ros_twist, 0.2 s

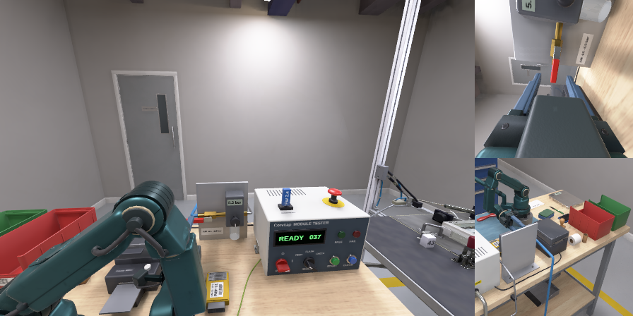R 302 48 1031, 68 73 -8, -3 -8 -100, 52. Camera 71 -339 1360, 74 64 -23, 65 -76 0

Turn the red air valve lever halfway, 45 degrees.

twist: {linear: {x: 0.003, y: 0.010, z: -0.007}, angular: {x: 0.12, y: -0.01, z: -0.06}}
gripper: {position: 0.052}
